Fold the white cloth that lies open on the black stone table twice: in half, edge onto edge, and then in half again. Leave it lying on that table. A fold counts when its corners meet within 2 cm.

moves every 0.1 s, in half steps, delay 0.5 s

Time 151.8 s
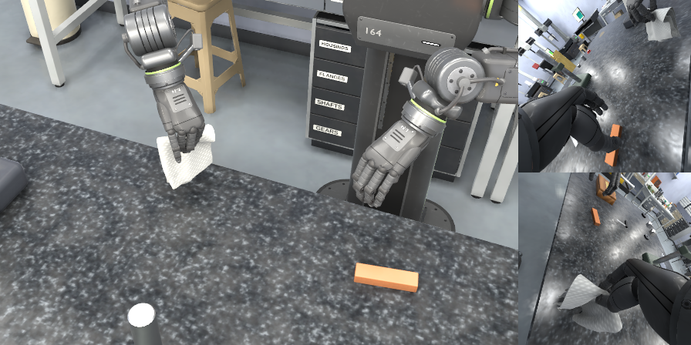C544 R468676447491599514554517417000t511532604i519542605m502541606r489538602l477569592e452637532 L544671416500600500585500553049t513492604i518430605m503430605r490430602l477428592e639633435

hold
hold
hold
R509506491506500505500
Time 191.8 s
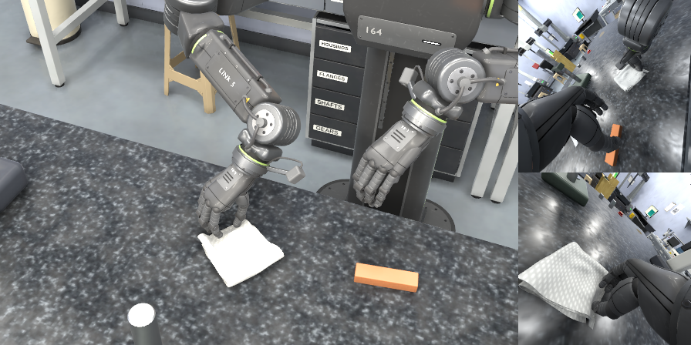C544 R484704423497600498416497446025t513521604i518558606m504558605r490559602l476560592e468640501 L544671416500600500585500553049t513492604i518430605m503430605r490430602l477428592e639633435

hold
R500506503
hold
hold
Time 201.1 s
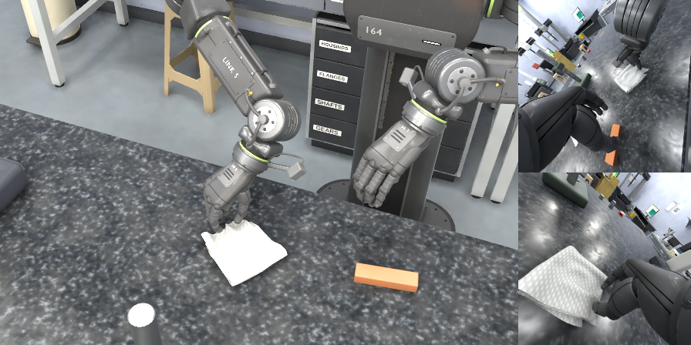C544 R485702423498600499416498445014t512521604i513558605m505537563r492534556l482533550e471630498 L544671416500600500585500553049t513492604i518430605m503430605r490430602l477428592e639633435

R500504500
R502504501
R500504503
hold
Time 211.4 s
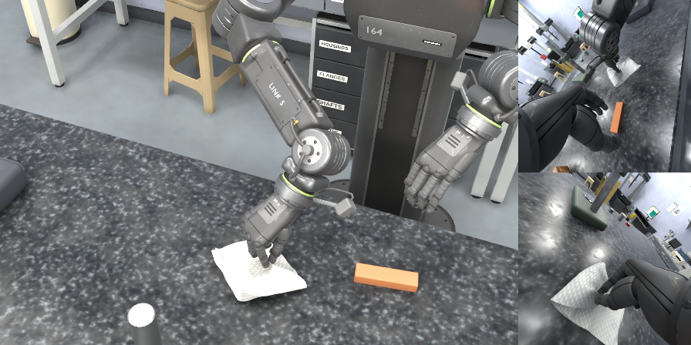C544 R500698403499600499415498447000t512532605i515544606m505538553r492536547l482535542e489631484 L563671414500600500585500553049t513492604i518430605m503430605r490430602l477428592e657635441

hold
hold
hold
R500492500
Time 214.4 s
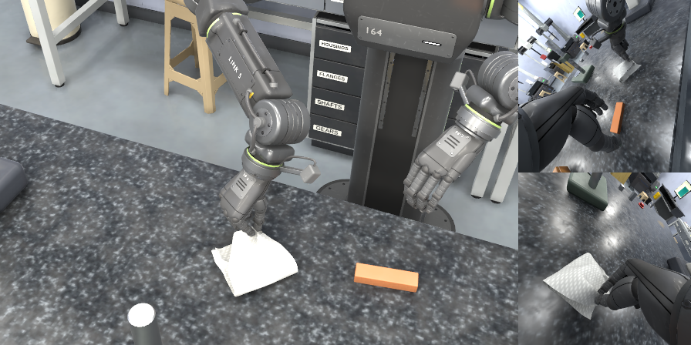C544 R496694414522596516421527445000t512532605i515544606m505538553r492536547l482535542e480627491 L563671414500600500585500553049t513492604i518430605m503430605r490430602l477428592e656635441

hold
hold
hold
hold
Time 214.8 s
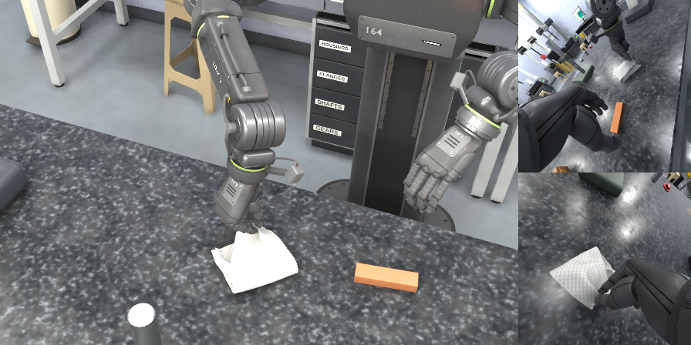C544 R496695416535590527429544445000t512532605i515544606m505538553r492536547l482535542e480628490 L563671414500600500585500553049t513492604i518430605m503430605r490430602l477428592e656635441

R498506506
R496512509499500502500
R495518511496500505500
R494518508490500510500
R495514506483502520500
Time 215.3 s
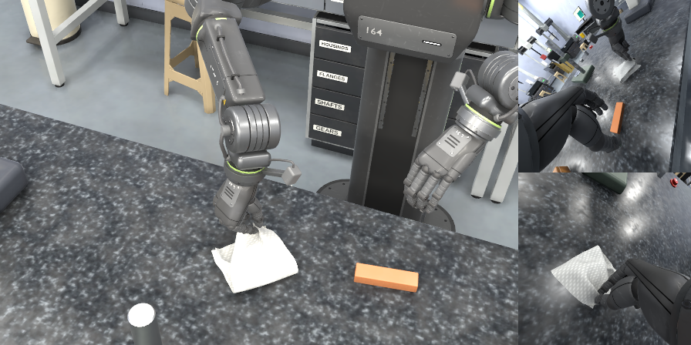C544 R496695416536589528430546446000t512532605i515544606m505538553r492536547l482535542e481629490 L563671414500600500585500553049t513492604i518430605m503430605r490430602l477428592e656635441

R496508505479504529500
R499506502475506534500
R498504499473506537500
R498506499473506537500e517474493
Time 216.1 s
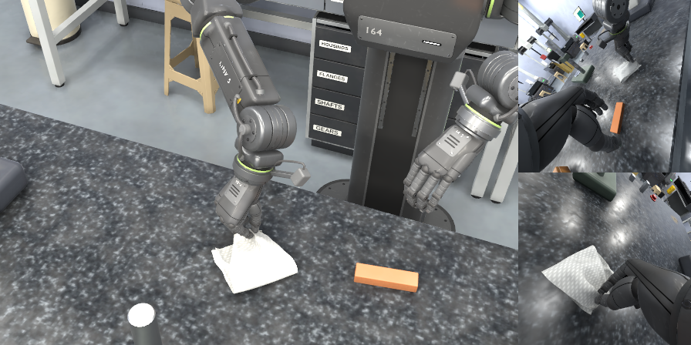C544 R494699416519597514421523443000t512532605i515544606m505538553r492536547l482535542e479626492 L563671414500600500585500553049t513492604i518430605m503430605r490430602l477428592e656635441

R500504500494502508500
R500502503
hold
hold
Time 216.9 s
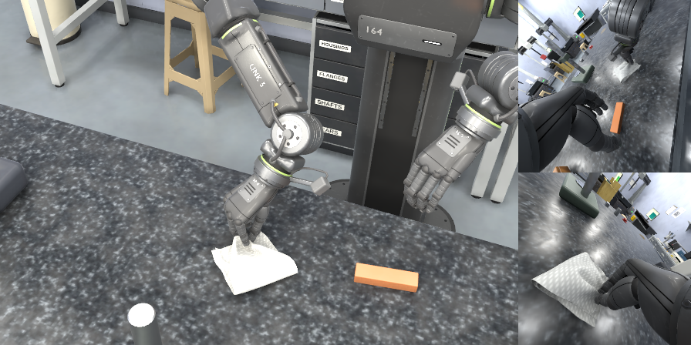C544 R494701415497600498417497444000t512532605i515544606m505538553r492536547l482535542e483623489 L563671414500600500585500553049t513492604i518430605m503430605r490430602l477428592e656635441

R501506506
hold
hold
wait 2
Rt501510497i501491497m500500501r500500501l500500501
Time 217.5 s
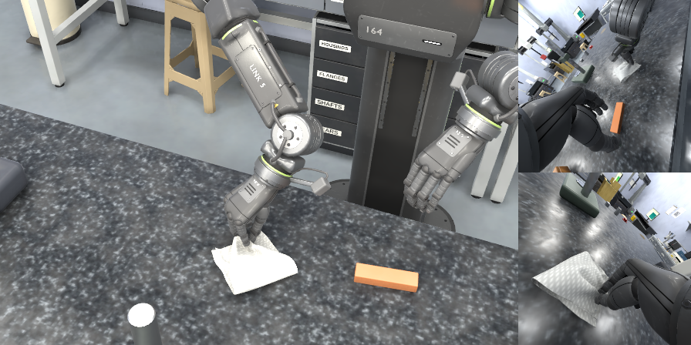C544 R494702415497600498417497444000t512532605i515544606m505538553r492536547l482535542e483623489 L563671414500600500585500553049t513492604i518430605m503430605r490430602l477428592e656635441

R499498502t501500499i499502500m500499504r500500503
Rt500488499i498514500m500498507r500498507l501498504
Rt501485499i499518499m500500505r500499505l501498506
R499500502t501485499i499517498m500500505
Rt500492500i499510499m500500504r500500502
Ri499503500
Rl500500501
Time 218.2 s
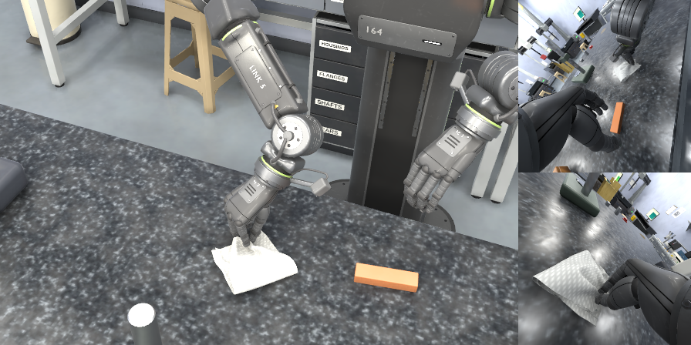C544 R494703415497600498417497444000t512531605i514544606m505537555r492536549l482535543e483624489 L563671414500600500585500553049t513492604i518430605m503430605r490430602l477428592e656635441

R499498502r500500501
R497496500
R496494499
R494492498
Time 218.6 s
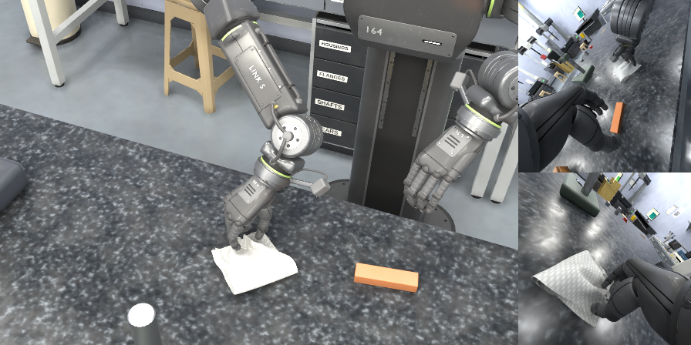C544 R493703415497600498417497444021t513516604i513563605m505536562r492534554l482533549e483624489 L563671414500600500585500553049t513492604i518430605m503430605r490430602l477428592e656635441

R494490498
R491486499
R491484499
R493482500
R496480499
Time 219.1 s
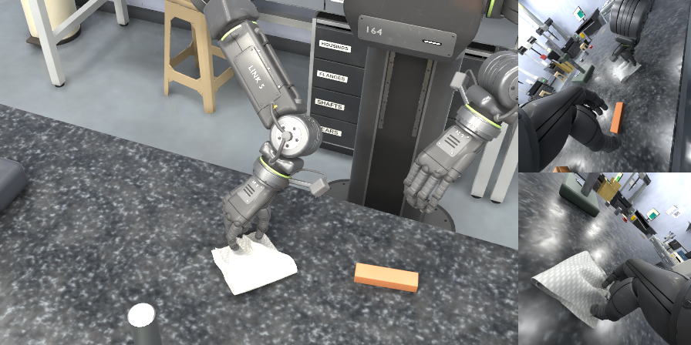C544 R493702415497600498417497444021t512516605i512562605m505536562r492534555l482533550e483624489 L563671414500600500585500553049t513492604i518430605m503430605r490430602l477428592e656635441

R496478499
R497482500
hold
R499494502
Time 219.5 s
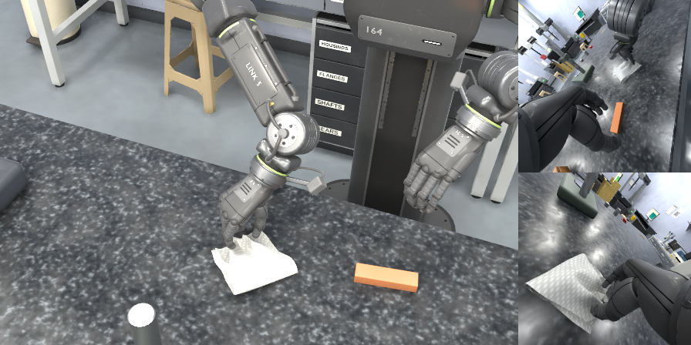C544 R492700414497600498417497444021t512516605i512562605m505536562r492534555l482533550e482623490 L563671414500600500585500553049t513492604i518430605m503430605r490430602l477428592e656635441

hold
hold
hold
R498494503499492502500
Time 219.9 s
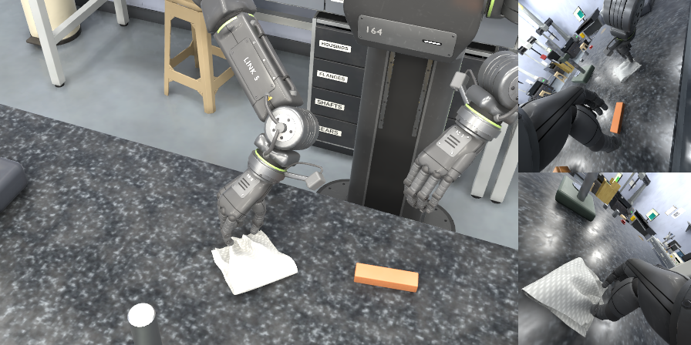C544 R491697414497600498417497444021t512516605i512562605m505536562r492534555l482533550e482622491 L563671414500600500585500553049t513492604i518430605m503430605r490430602l477428592e656635441

R495490506497482500500
R487486511497470500500e463504530
R481484513496460502500e447514543
R475486517496454502500e438522551
R473488517495452504500
R470492518493452503500
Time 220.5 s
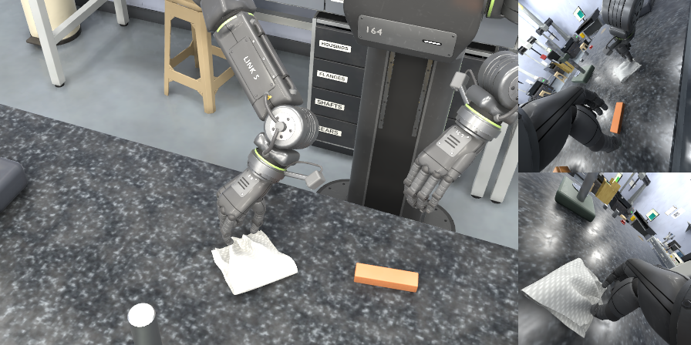C544 R491697414497600498418496443021t512516605i512562605m505536562r492534555l482533550e481621491 L563671413500600500585500553049t513492604i518430605m503430605r490430602l477428592e656635441

R470494518494452501500
R471496519494452501500
R471496519496450502500
R472498522496450502500e459522557
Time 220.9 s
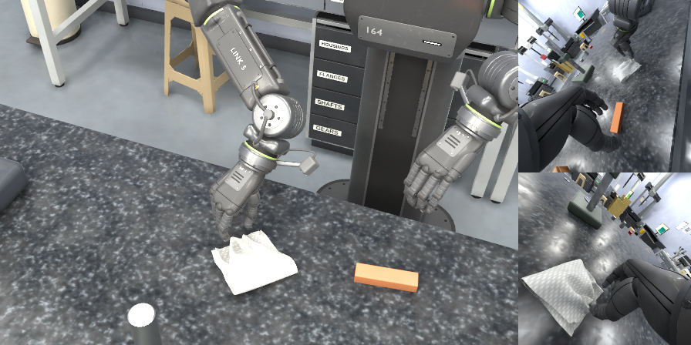C544 R488695415497600495432494427021t512516605i512562605m505536562r492534555l482533550e472623499 L563671414500600500585500553049t513492604i518430605m503430605r490430602l477428592e656635441

R470498520496452502500e464526550
R470500520496452502500e468524548
R473502520494452501500e473520544
R476502520494456501500e476524540
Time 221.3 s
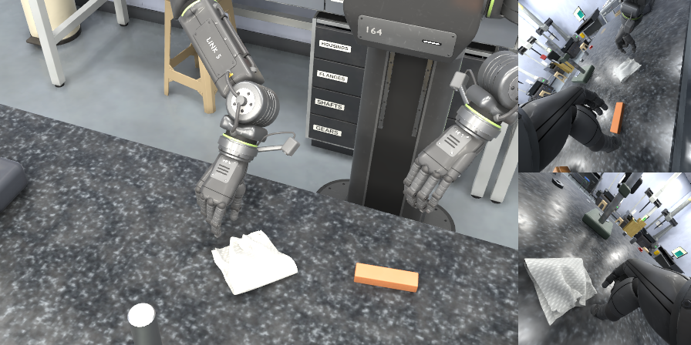C544 R484694417497600492451492413021t512516605i512562605m505536562r492534555l482533550e467624506 L563671414500600500585500553049t513492604i518430605m503430605r490430602l477428592e656635441

R479502519494460501500e482518531
R484502515496468502500
R491504513496476502500
R496502509
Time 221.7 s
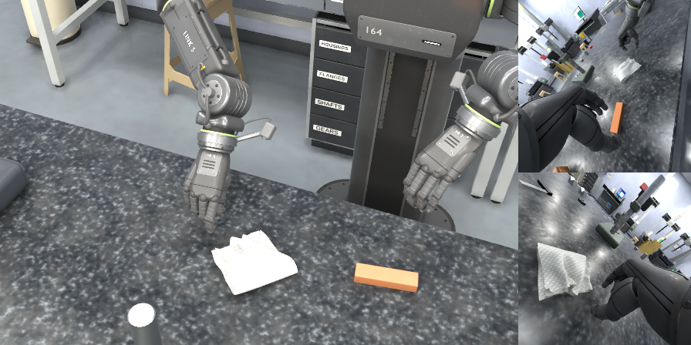C544 R479694420499599489479489403021t512516605i512562605m505536562r492534555l482533550e459628516 L563671414500600500585500553049t513492604i518430605m503430605r490430602l477428592e656635441

hold
hold
hold
hold
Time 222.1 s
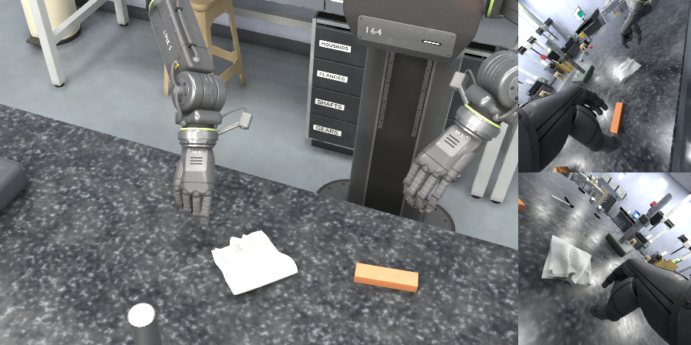C544 R476694423500599486501486401021t512516605i512562605m505536562r492534555l482533550e457630521 L563671414500600500585500553049t513492604i518430605m503430605r490430602l477428592e656635441

hold
hold
hold
hold
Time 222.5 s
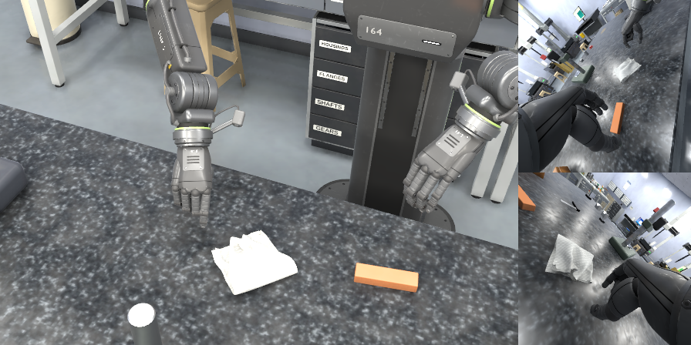C544 R475695423501599486505486401021t512516605i512562605m505536562r492534555l482533550e456630522 L563671414500600500585500553049t513492604i518430605m503430605r490430602l477428592e656635441

hold
R505498496500508500500
R509496491503516500500
R517496487504530498500
R519496484504538498500
R523496482504546498500
R525494483504548498500
R527494483501550498500
R526496484503548500500e529494450
R526498484503548500500e532492449
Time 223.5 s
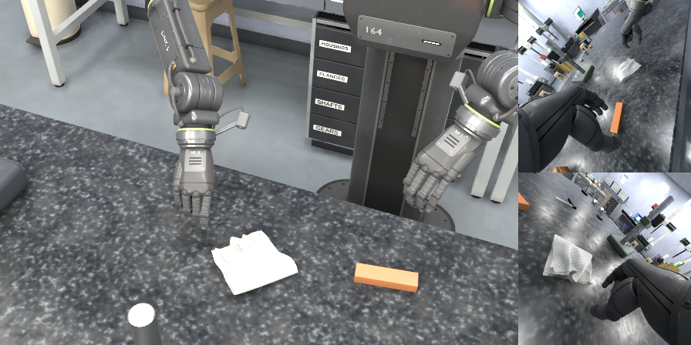C544 R476695422500599487495487401021t512516605i512562605m505536562r492534555l482533550e458630519 L563671414500600500585500553049t513492604i518430605m503430605r490430602l477428592e656635441

R528498486504548498500
R528500486504550498500
R529500487504550498500
R528502488504548498500
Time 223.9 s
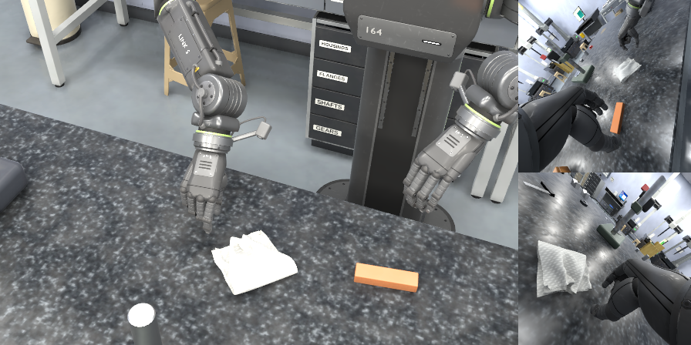C544 R480694419498599490469490405021t512516605i512562605m505536562r492534555l482533550e461630512 L563671414500600500585500553049t513492604i518430605m503430605r490430602l477428592e656635441

R528504488504548498500
R527506490504548498500e550502445
R527508490504548498500e556498444
R523510492504544498500e558488448
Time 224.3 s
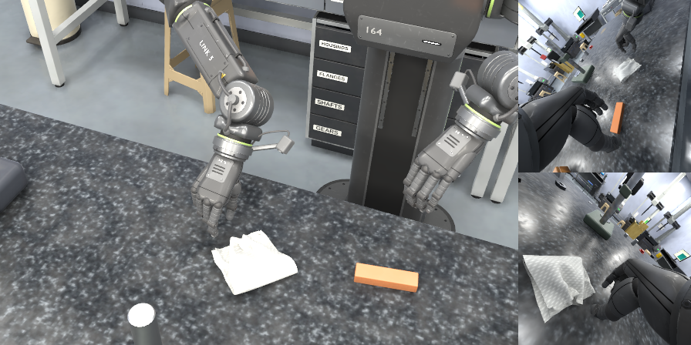C544 R484694417497600492448492415021t512516605i512562605m505536562r492534555l482533550e465629506 L563671414500600500585500553049t513492604i518430605m503430605r490430602l477428592e656635441

R519510494504538498500e556486454
R512510497503530500500e546490464
R507508500503524500500e536492474
Re523498482
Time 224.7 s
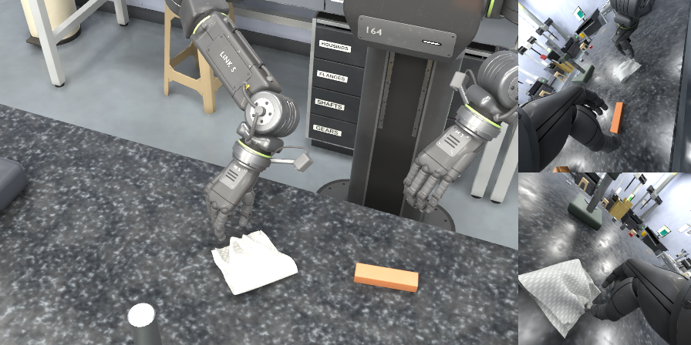C544 R488695415497600496425495434021t512516605i512562605m505536562r492534555l482533550e474629496 L563671414500600500585500553049t513492604i518430605m503430605r490430602l477428592e656635441

R500502503500508500500
hold
hold
hold
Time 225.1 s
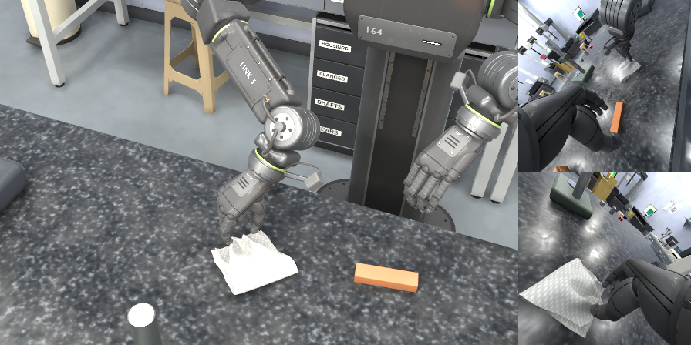C544 R491697413498600499413497451021t512516605i512562605m505536562r492534555l482533550e481627490 L563671414500600500585500553049t513492604i518430605m503430605r490430602l477428592e656635441

hold
hold
R499498502
hold
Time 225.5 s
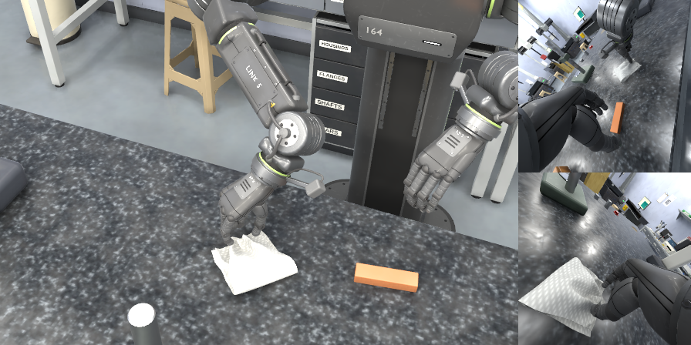C544 R492698413498600499410498456021t512516605i512562605m505536562r492534555l482533550e483627489 L563671414500600500585500553049t513492604i518430605m503430605r490430602l477428592e656635441

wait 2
Rt499491500i502498501
hold
Rt499491500
Ri501496500
Ri502496500
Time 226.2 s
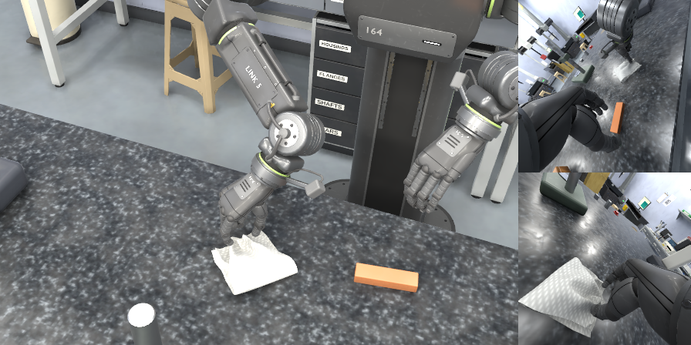C544 R491698413498600499410498456021t512516605i512562605m505536562r492534555l482533550e483627489 L563671414500600500585500553049t513492604i518430605m503430605r490430602l477428592e656635441

Ri501496500
Ri501496499
Ri501496499
hold
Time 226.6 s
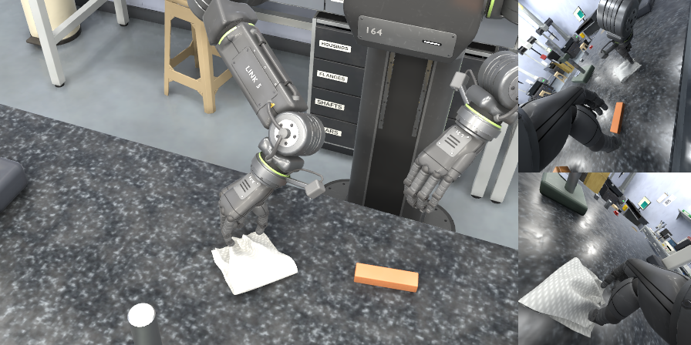C544 R491698413498600499410498456029t511507605i514560606m505536563r492534555l482533550e483627489 L563671414500600500585500553049t513492604i518430605m503430605r490430602l477428592e656635441

Ri501499500
hold
Ri501500500
hold
hold
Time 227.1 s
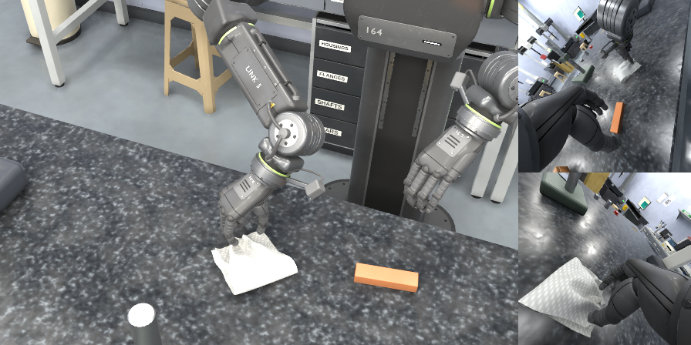C544 R491698413498600499410498456027t511506605i517554605m505536563r492534555l482533550e483627489 L563671414500600500585500553049t513492604i518430605m503430605r490430602l477428592e656635441

R498506503
R498516503
R498526503
R498528503
R498526503
R498522503
R498518503
R499512502
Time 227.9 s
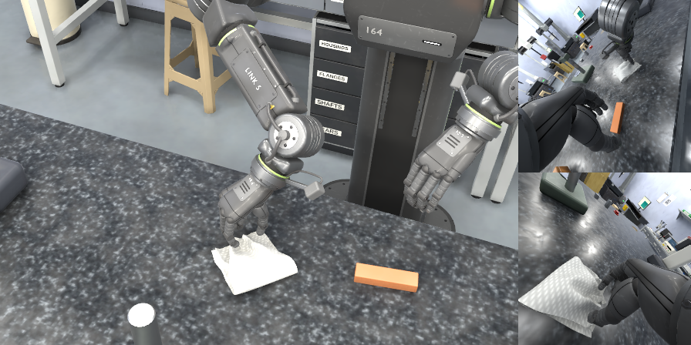C544 R491700413498600499410498456027t511506605i518553605m505536563r492534555l482533550e482628489 L563671414500600500585500553049t513492604i518430605m503430605r490430602l477428592e656635441

R499510502
hold
hold
hold
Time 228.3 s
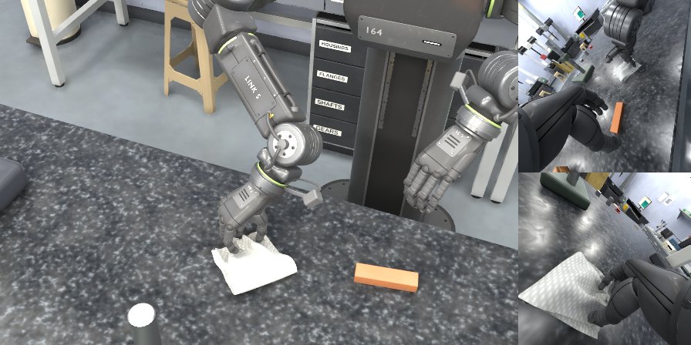C544 R491704413498600499410498456027t511506605i518553605m505536563r492534555l482533550e482630488 L563671414500600500585500553049t513492604i518430605m503430605r490430602l477428592e656635441

hold
hold
hold
hold
hold
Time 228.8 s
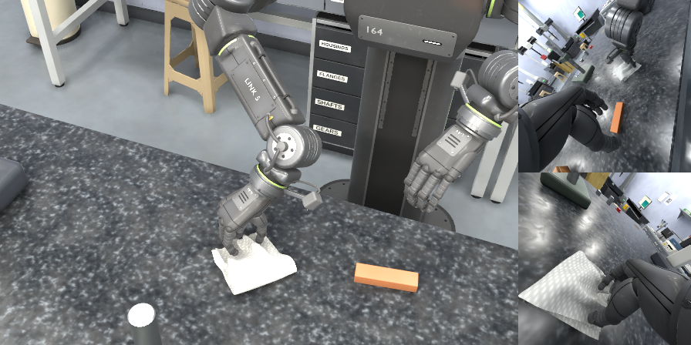C544 R491704413498600499410498456027t511505604i518553605m505536563r492534555l482533550e483631488 L563671414500600500585500553049t513492604i518430605m503430605r490430602l477428592e656635441

hold
hold
R500504503501500498500
hold
hold
R499506504
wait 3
Ri499502500
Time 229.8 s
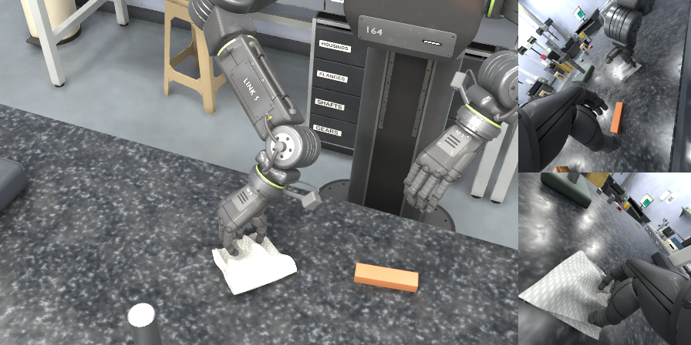C544 R491705413500600500410500456027t511505604i518553605m505536563r492534555l482533550e482631488 L563671414500600500585500553049t513492604i518430605m503430605r490430602l477428592e656635441

hold
Ri500502500
Ri500503500
R499504502
Ri500503500
Ri500504501
hold
Ri500504501
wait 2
Ri500507500
R499506504
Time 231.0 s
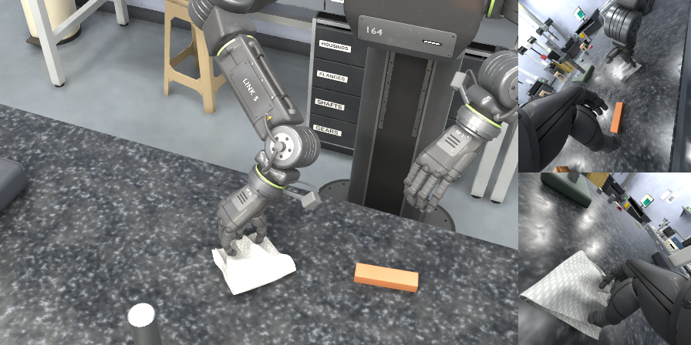C544 R491705413500600500410500456029t511505604i517557605m505536563r492534555l482533550e482631488 L563671414500600500585500553049t513492604i518430605m503430605r490430602l477428592e656635441

R499506504500500500500i501508500
Ri501507500
hold
R499506502
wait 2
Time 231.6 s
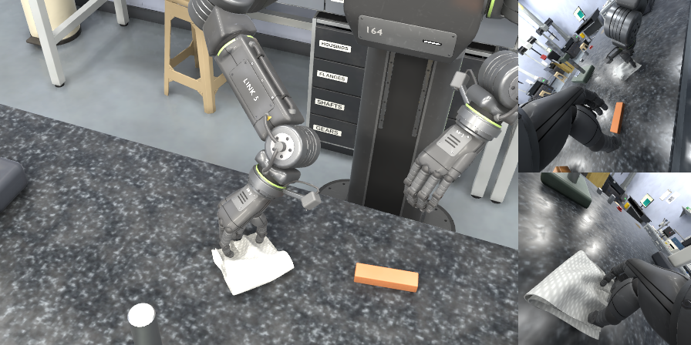C544 R491705413500600500410500456032t511506604i517563605m505536563r492534555l482533550e482631488 L563671414500600500585500553049t513492604i518430605m503430605r490430602l477428592e656635441

hold
Ri500502500
hold
hold
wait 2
